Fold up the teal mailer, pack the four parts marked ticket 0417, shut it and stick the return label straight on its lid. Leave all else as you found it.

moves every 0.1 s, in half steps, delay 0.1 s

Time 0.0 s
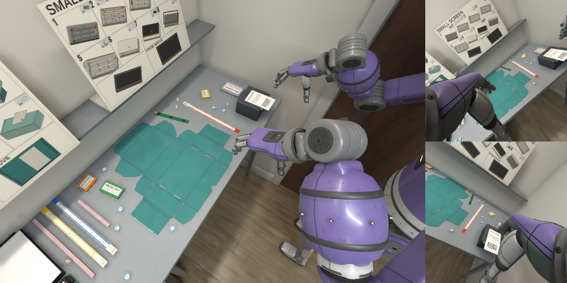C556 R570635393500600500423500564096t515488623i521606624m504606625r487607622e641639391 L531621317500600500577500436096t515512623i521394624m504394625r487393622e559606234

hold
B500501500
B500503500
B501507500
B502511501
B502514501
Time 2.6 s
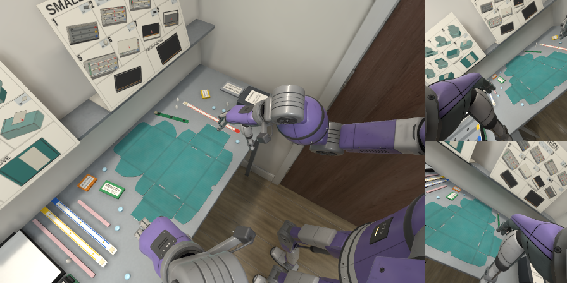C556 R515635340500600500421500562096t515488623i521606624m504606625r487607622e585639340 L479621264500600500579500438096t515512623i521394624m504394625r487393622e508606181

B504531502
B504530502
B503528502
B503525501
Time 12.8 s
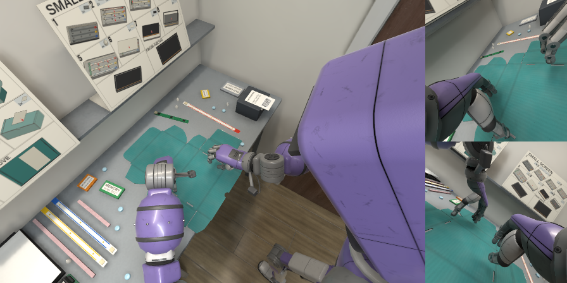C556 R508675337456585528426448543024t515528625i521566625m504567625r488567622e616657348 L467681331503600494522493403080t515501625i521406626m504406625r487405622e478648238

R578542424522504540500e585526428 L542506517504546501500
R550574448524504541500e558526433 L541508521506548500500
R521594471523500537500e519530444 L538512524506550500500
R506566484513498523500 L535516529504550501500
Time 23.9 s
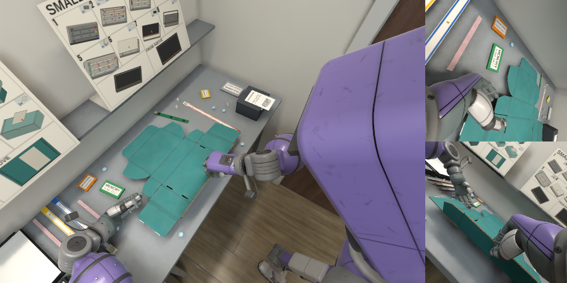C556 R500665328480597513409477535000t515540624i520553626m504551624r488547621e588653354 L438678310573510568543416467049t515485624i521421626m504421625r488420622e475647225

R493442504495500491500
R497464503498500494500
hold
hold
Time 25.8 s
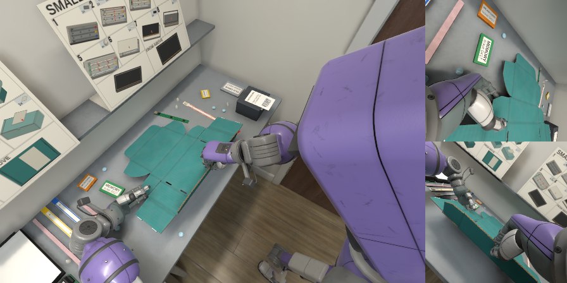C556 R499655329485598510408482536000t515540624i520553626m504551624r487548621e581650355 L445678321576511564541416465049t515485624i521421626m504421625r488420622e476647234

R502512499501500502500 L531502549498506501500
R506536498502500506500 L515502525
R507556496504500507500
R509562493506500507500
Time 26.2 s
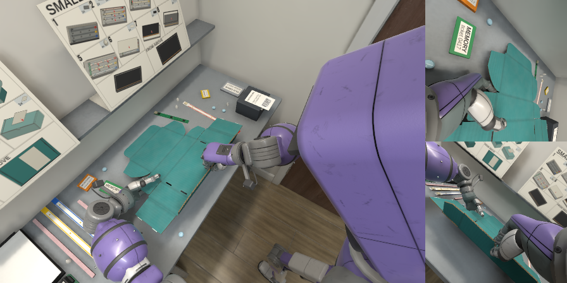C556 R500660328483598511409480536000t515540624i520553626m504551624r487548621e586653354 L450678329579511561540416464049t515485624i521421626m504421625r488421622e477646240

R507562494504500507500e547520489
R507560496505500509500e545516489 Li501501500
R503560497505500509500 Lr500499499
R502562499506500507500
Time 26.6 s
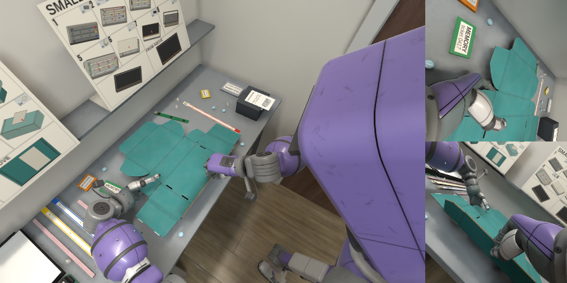C556 R501673327477596515410473535000t515540624i520553626m504551624r487548621e596657351 L450678329579512561540416464050t515485624i521420626m504421625r488421622e477646239

R500548500504498505500t499515494i500489495m500497498r500499500
R500526500t500501500i500499500m500499500r500501500 Lr499498500
R498508501501500502500t500499500i500501500m500501500
Rt500499500i500502500m500502500r500502500 Lr499497500
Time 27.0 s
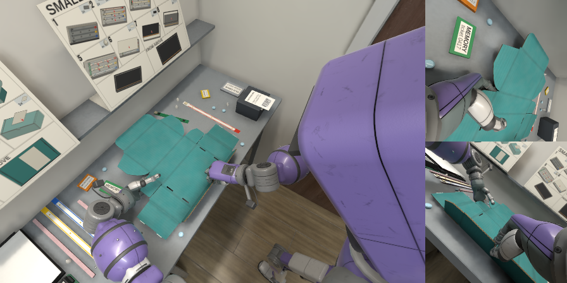C556 R501681328474595517411469534000t515538625i520554626m504551624r487548621e599659349 L450678329579512561540416464050t515485624i521420626m504421625r488421621e477646239

Rt500499500i500502500m500503500r500503500 L500502500502502499500
R500498500t500499499i500503500m500503500r500504500 Li500502499r499497500
Rt500492500i500509500m500509501r500514501
Rt500486500i500514500m500513501r500518501 L500502500
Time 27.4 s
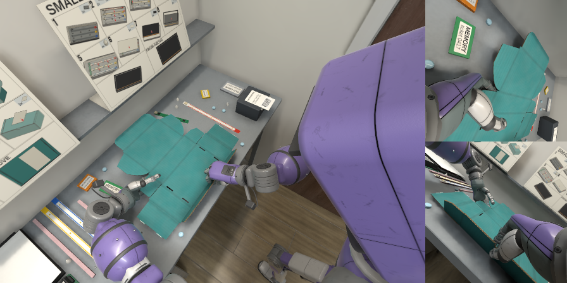C556 R501681327473595517411469534004t515536624i520556626m504554624r487552621e599659349 L450678329579511560540416463049t515485624i521421625m504421625r487421621e477646240

Rt500489500i501512499m500513501 Li499501500
Rm500509501r500509500 Lr500497501
Ri501502500 Li499500501
hold
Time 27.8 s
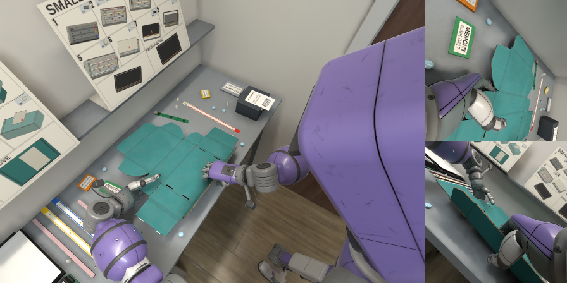C556 R501681327473595517411469534029t515525624i521569625m504568625r487569622e599659349 L450678329579512560540416463049t515485624i521422625m504421625r487419622e477646240

hold
Lr500499499
Li501501500
Lr500500499
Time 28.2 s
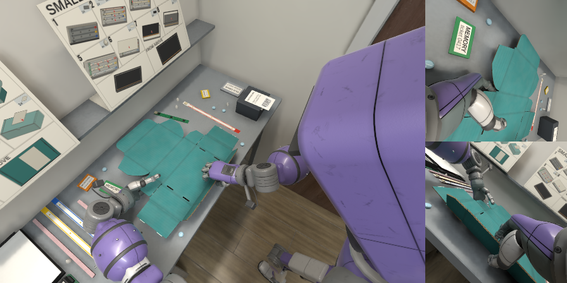C556 R501681328473595517411469534030t515524624i521569626m504569625r487570622e599659349 L450678329579511560540416463050t515485624i520421626m504421625r487419622e477646240

R502492499
R503478497
R507466496
R507464496 Li500500499
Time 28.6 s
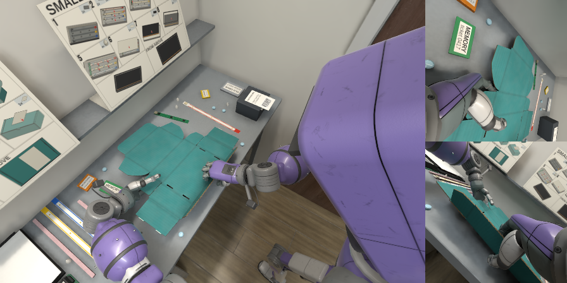C556 R502678327473595517411469535030t515524624i521569626m504569625r487570622e599658350 L450678329579511560540416463050t515485624i521421626m504421625r488420621e477646240

R507464496501496498500 Lr500498500
R503464497503490497500e487478520
R498462501505478495500
R493464504506462492500 Li500501500
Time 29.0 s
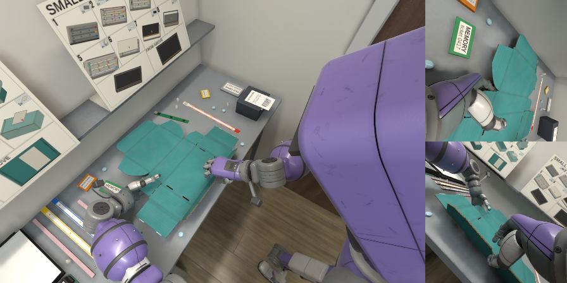C556 R503670326474595517409470529030t515524624i521569626m504569625r487570622e596654354 L450678329579511560540416463050t515485624i521420625m504421625r488420621e477646240

R487466506507450490500
R484466509509446489500
R478470510509446489500
R474474512509448489500 Li500501501
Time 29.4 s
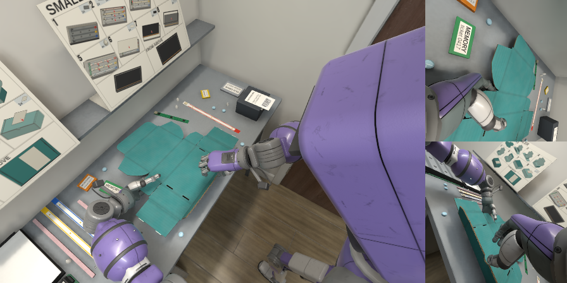C556 R500663327476596514403476494030t515524624i521569626m504569625r487570622e596642362 L450678329579511560540416463050t515485624i521421625m504421625r488420621e477646240

R471478515509446489500 Lr499498500
R470486517507446490500
R466492518507446490500
R464498519509448489500
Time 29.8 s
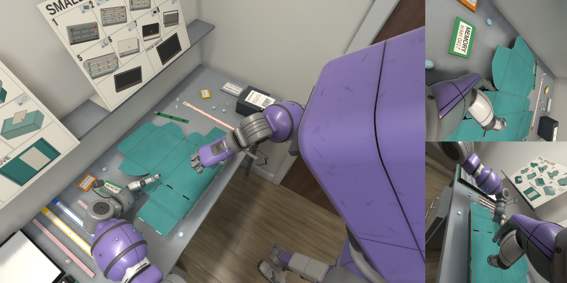C556 R494659331479597512412486455030t515524624i521569626m504569625r487570622e589633366 L450678329579512560540416463050t515485624i521421626m504421625r488420622e477646240

R466504518509448489500
R466506518510448491500
R472520512509458493500t500495500i500505500m500505500r500505500 Li500501499
R487548504503478497500t500489500i500511500m500511500r500511500
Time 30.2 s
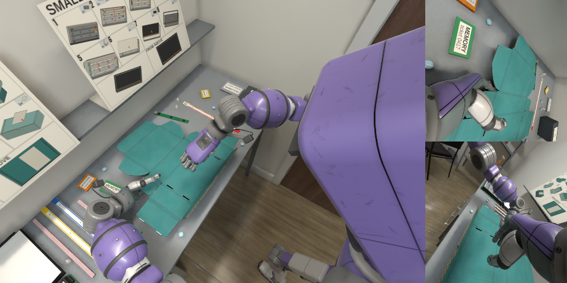C556 R487660334481598511434496425030t515524624i521569626m504569625r487570622e578630365 L450678329579512560540416463050t515485624i521421626m504421625r487420622e477646240

R498570501t500485500i500514500m500514500r500512500
R502578501t500489500m500511500r500510500
R500576500r500506500
R500576500e507524490 Lr500498500
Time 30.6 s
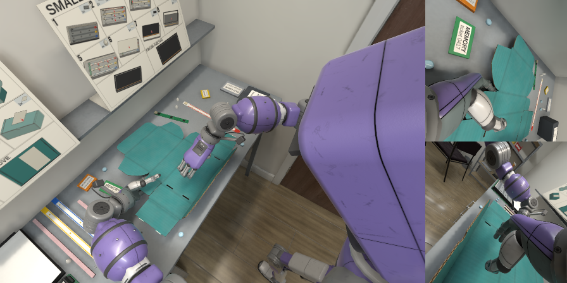C556 R486674335482598511438497421058t515510624i521583626m504583626r487583622e579637363 L450678329579512560540416463049t515485624i521421625m504421625r487420622e477646240

R502568499503500503500
R504550499507500510500
R505538496510500514500 Li500500501
R505534496511500516500
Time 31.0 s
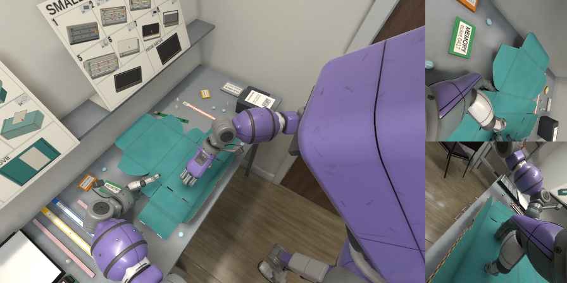C556 R486686334477596514439497421060t515509624i521584626m504584625r487585622e583641361 L450678329579512560540416463051t515485624i521419625m504421625r488420622e477645240

R506542498514500521500 Lr499498500
R506550500522500533500i501502500 Li500507500
R506550500520500532500 Li500509499m500504499r498498500
R505544503511498516500t503503501i502504500 Li500509499m501506499
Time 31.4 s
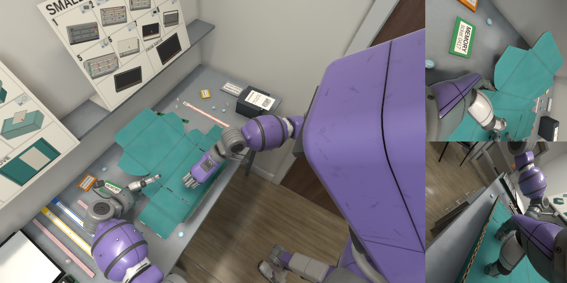C556 R487688334458587527439495421061t512507623i519582625m504584625r487585622e591645360 L450678329579512560541416463054t515485624i520416626m503416626r489417622e477645240

Li501509499m501507499r498502499
Rt506503502 Lm501507499r498503499
Rt507504502i503504501 Li501507500m500508499r498504499
Rt509504502i504505501 Lr498505499
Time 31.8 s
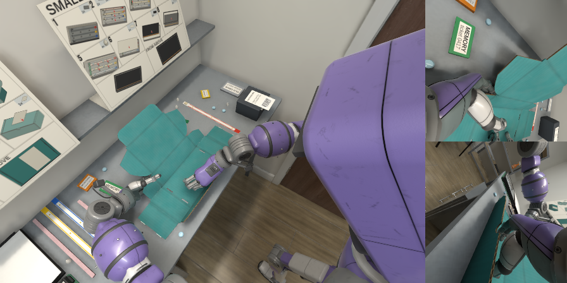C556 R487689333453583529439494421061t510508624i518583625m504584625r487585622e593646360 L450678329579512560541416463050t515486624i521422625m504418626r488416622e477645240

R497534505t510504501
Rt508501501i504502501m500499500 Li500502500m501506499r499506498
Rt506505500i502498501m500498500
Rt505512499i502494500m500496499 Li499500500r499506498
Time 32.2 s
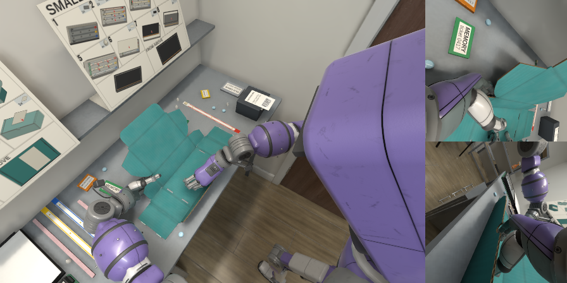C556 R487689334453583529440494421060t510508625i519583625m504584626r487585622e593646360 L450678329579512560541417463048t515486624i522424625m504420626r487418622e477646240

Rt505517499i502492500m500495499 Lr499506498
Rt506516499i502493500m500497499 Li499499499m500506498r500507498
Rt506509500i502497501m500501500 L499504502505502503500i500498500
R502534508500502494500t506502500i502499500 L502504506510506514500i500497500r500507498
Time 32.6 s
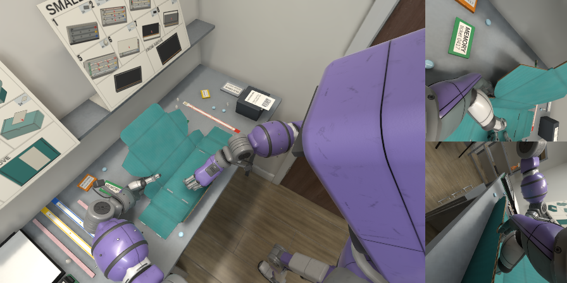C556 R486689333452583528440492420048t509517624i519580625m504580624r487585622e593646360 L450678329579512560541417463048t515486624i521424625m505421625r487418622e478646240

Rt506499501i502500501m500503501 L503502510516508520500m499504499r500507498
R500532506t506497501i503501501 L504502513519510524500
R500532506t507496501 L507498510520508526500
Rt507495501i503502501m500501500 L513494501522506527500m500502500r501503500e510526464
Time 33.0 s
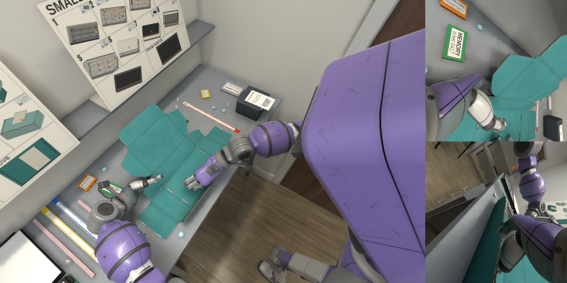C556 R486689333452583527440492420050t508517624i518580625m504583625r487585622e593646360 L451679330579520557552429452049t515485624i521421625m504422624r487423620e479649237

L517492493523506529500e512530453
Rt506495501i502503501m500501500 L518490491523506531500r501501501
Rt506494501 L519492493521506529500r501500501
L519492493520506527500m501503500r501500501
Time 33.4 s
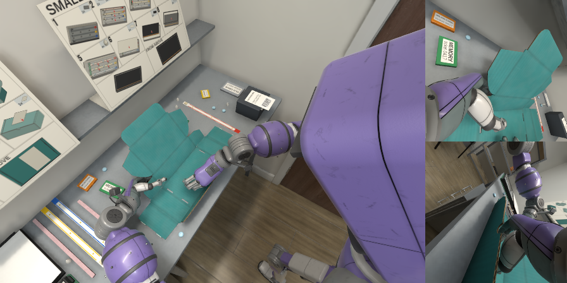C556 R486689333452583527440492420051t509516623i519580625m504583625r487585622e593646360 L454678328576528558564451441050t515485624i521419625m503421625r487423621e482655228

L518492491522506527500i501503500r501499501
L520492490522506527500
L523492487523506529500i501504500m501503500
L530492481528508532500
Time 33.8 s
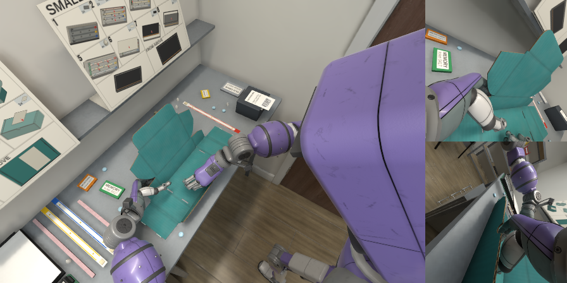C556 R486689333452583527440492420051t509516623i518580625m504584625r487585622e593646360 L458677326572535560569474433051t515485624i521419625m504420625r488421622e487661221

L535490477527510528500i500504500r499500500
L535486476520510517500
L531490479511508509500
L530500481505506505500i499500500
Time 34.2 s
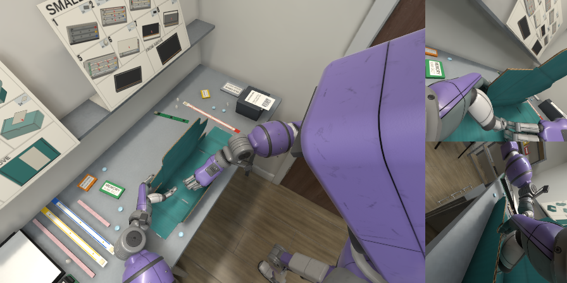C556 R486689333452583527440492420051t509516623i518580625m504584625r487585622e593646360 L464674321569538562568497426049t515485624i521423625m505420626r487418622e492665214

L527508484i500498500r500504499
L523512485i500498500
L519518488m499501500r501506499
L519522488m499498500r501508499
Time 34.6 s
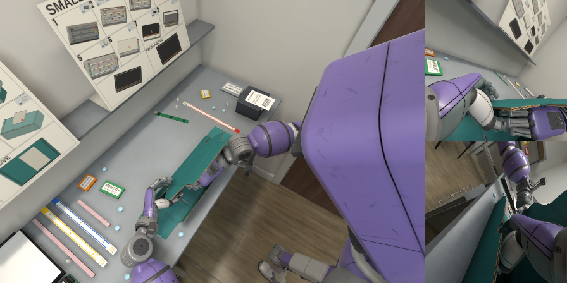C556 R486689333452583527440492420051t509516623i518580625m504584625r487585622e593646360 L470675317569538562567500425048t515485624i521421625m505423625r487415622e496667209

L516520491r500510499
Lm499499500r500513499
L497504505494498493500r499515499
L478488517485492485500r499516499
